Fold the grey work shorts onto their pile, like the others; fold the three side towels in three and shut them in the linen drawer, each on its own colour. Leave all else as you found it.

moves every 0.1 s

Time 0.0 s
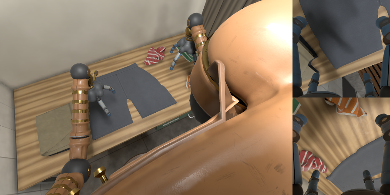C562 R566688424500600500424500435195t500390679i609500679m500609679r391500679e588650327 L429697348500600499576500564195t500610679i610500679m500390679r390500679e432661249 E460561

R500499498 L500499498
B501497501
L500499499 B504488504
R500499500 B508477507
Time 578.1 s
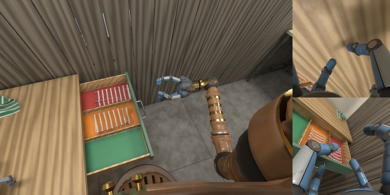C557 R523668370401514496496500600048t500478679i580500679m500545679r420500679e591670269 L345685248502599514422510439044t500532679i646500658m500468679r354500658e346534174 E485557

hold
hold
hold
hold
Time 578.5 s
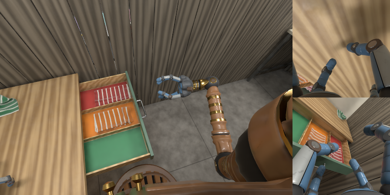C557 R523667370401514496496500600048t500478679i580500679m500545679r420500679e591670269 L345684248502599514422510439044t500532679i646500658m500468679r354500658e346533174 E485557

L497498509500501501500t500499500m500501500
L492495519499503501500t500496500m500504500
L487492529498505502500t500496500m500504500
L483491536498506503500t500498499i499500501m500503499
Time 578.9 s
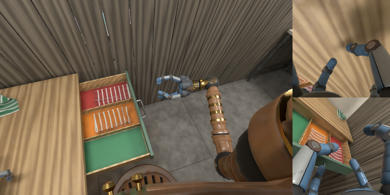C557 R523667370401514496496500600048t500478679i580500679m500545679r420500679e591670269 L341683256500599513419508442038t500528679i646500658m500471679r354500658e343532182 E485557

L482489538498506503500t500495498i495500505m500508497r503500503
L482487538499506503500t500499500i501500500m500501500r500501500e490501527
L483489537499506503500t500498500i499500501m500504499r501500501e490511520
L484493537498506502500t500496498i496500503m500507497r504500503
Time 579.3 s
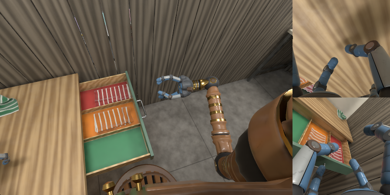C557 R523667370401514496496500600048t500478679i580500679m500545679r420500679e591670269 L333678273498599510413503450031t500526678i644500659m500475677r355500659e338533194 E485557

L483495538498506503500t500501500i501500498m500499500r499500499
L483495540499506503500t500502501i505500496m500496502e490515527
L483497540499506502500t500503502i509500492e491524520
L482500538499506502500e491521525
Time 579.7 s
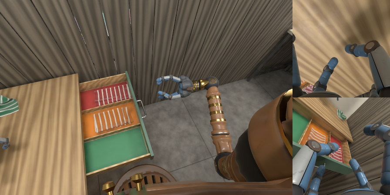C557 R523667370401514496496500600048t500478679i580500679m500545679r420500679e591670269 L325677291496600507409499459032t500526678i643500661m500475678r355500658e333540206 E485557

L481500538500507501500i504500496e492516530
L481499539500507500500e494514531
L482500538500507500500e495515532
L483498538500507501500i504500497e496515531
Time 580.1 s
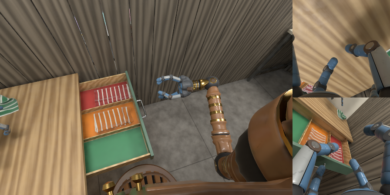C557 R523667370401514496496500600048t500478679i580500679m500545679r420500679e591670269 L316677309497600507405499469033t500527679i643500660m500474678r354500658e330547219 E485557

L482497537500507501500i503500497e497516531
L483498535500507500500e499516531
L482497536501506500500e500516532
L482499536500506500500e501519534
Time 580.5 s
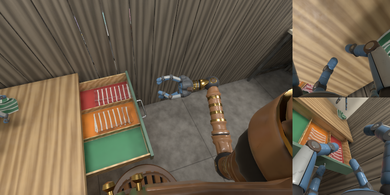C557 R523667370401514496496500600048t500478679i580500679m500545679r420500679e591670268 L307676325499600507402500479033t500527679i646500657m500474678r354500658e330554233 E485557

L481503537500506501500e503521538
Re500499501 L481510538500506501500e505526542
L481513537500505501500e507530544
L480513534500504501500e511527543
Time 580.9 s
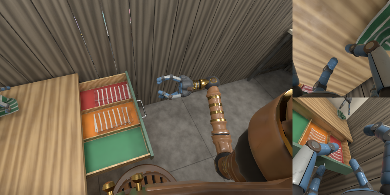C557 R523667370401514496496500600048t500478679i580500679m500545679r420500679e591670268 L298681342500600506401501488033t500527679i646500657m500474678r354500658e332565250 E485557

Re501500502 L483513526500503501500
L486508517500503502500
L494504507
L499499502
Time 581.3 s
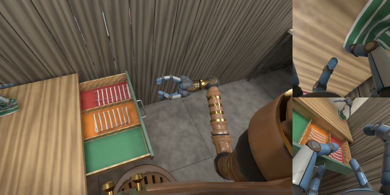C557 R524667369401514496496500600048t500478679i580500679m500545679r420500679e591670268 L292685351500600505400501493033t500527679i646500657m500474678r354500658e336573261 E485557

hold
hold
hold
hold
L502498500
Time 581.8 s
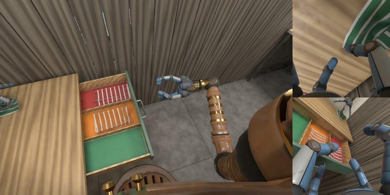C557 R523667369401514496496500600048t500478679i580500679m500545679r420500679e591670268 L292685351499600505400500493033t500527679i646500657m500474678r354500658e336573261 E485557

hold
hold
hold
L499501501500498500500
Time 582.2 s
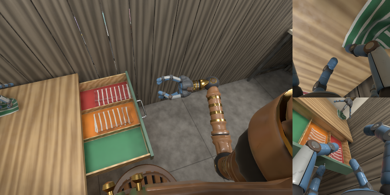C557 R523667369401514496496500600048t500478679i580500679m500545679r420500679e591670268 L292685351499600505400500492033t500527679i646500657m500474678r354500658e336573261 E485557

L496505503500496500500
L493510505501493500500
L491513505501491500500
L492515503500491500500
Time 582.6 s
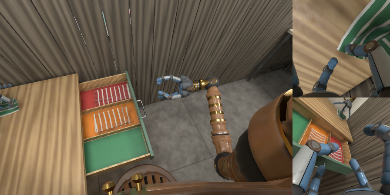C557 R523667369401514496496500600048t500478679i580500679m500545679r420500679e591670268 L288691353500600506402501481033t500527679i646500657m500474678r354500658e338579266 E485557

L494517502500491501500
L496518502500494501500e511516516
L498517501500497501500e510516516
L499513500e509514512
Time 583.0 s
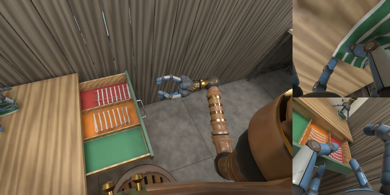C557 R523667369401514496496500600048t500478679i580500679m500545679r420500679e591670268 L286699354499600505404500473033t500527679i646500657m500474678r354500658e342585272 E485557

L500510499e507511509
Le505507507
L501500499
hold
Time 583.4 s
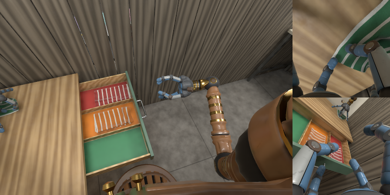C557 R523667369401514496496500600048t500478679i580500679m500545679r420500679e591670268 L286701354499600505404500473033t500527679i646500657m500474678r354500658e343588273 E485557

hold
hold
L501499499
L501500499
L502500499
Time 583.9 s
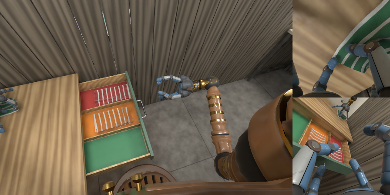C557 R523667369401514496496500600048t500478679i580500679m500545679r420500679e591670268 L285702354498600505404500473033t500527679i646500657m500474678r354500658e343588273 E485557

L502500499
L501500499
L501500499
L502500499
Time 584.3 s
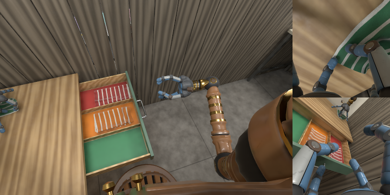C557 R523667369401514496496500600048t500478679i580500679m500545679r420500679e591670268 L285702354498600505404500473033t500527679i646500657m500474678r354500658e344589274 E485557

hold
hold
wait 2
L501499499
L501500499
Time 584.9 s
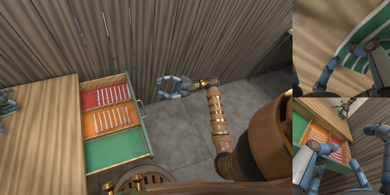C557 R523667369401514496496500600048t500478679i580500679m500545679r420500679e591670268 L285703354498600505404500473033t500527679i646500657m500474678r354500658e344589274 E485557

L502501499
L502501500
hold
hold
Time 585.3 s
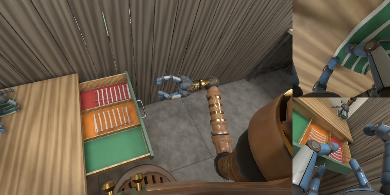C557 R523667369401514496496500600048t500478679i580500679m500545679r420500679e590670268 L285703355498600505404500473033t500526678i646500657m501474678r354500658e344590274 E485557

Lt500501501m499499501
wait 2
Lm499498501
Lt500496500m500504500
hold
Lt500495500m500505500
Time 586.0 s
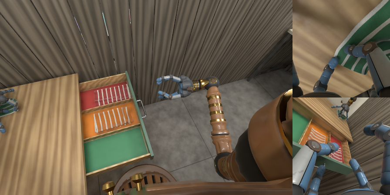C557 R523667369401514496496500600048t500478679i580500679m500545679r420500679e590670268 L285703355498600505404500473025t500522678i646500657m500477679r354500658e344590275 E485557

L502500499t500496500m500505500
Lt500496500m500504500
Lt500496500m500504500
Lt500496500m500504500
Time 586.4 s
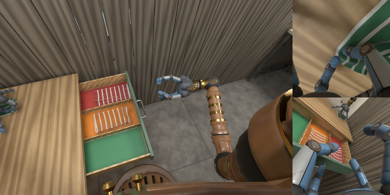C557 R523667369401514496496500600048t500478679i580500679m500545679r420500679e591670268 L285703355498600505404500473015t500517678i646500657m500483678r354500658e344590274 E485557

Lt500496500m500504500
L502501499t500496500m500504500
Lt500496500m500504500
L502500499t500497501m500504501
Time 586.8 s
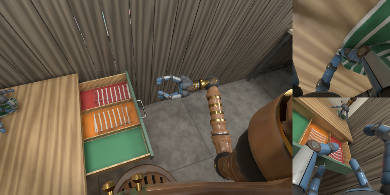C557 R523667369401514496496500600048t500478679i580500679m500545679r420500679e590670268 L285703355498600505404500473004t500512678i646500657m500488678r354500658e344590275 E485557

Lt500497501m500504501
Lt500496500m500505500
Lt500494500m500507501
Lt500497498m500505499
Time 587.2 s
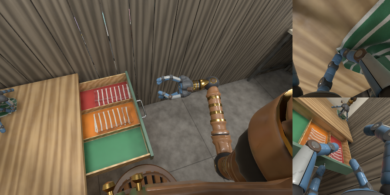C557 R523667370401514496496500600048t500478679i580500679m500545679r420500679e590670268 L285703355498600505404500473000t500511681i646500657m500491681r354500658e344590275 E485557

Lt500492496i497500503m500510494r502500502
L501502498t500487493i493500506m500515491r507500506
Li492500506
R501499499 Li492500506r508500506
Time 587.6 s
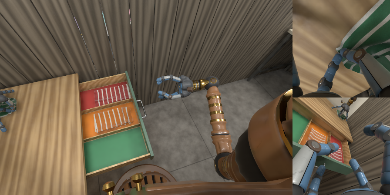C557 R523667369401514496496500600048t500478679i580500679m500545679r420500679e590670268 L285703355498600505404500473000t500510681i638500663m500491681r360500663e344590274 E485557

Li492500506r508500506
Li492500505r508500506
L501500499t500487493i492500505m500516491r508500505
L502497498i492500505m500517491r508500505
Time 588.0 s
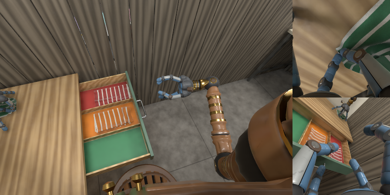C557 R523667369401514496496500600048t500478679i580500679m500545679r420500679e591670268 L285703355499600505404500473000t500510681i629500670m500491681r371500670e344590274 E485557

L502492498i492500505r507500504
L501486498i491500505r507500504
L501483498i491500504r506500503
L502482498i493500503r505500502
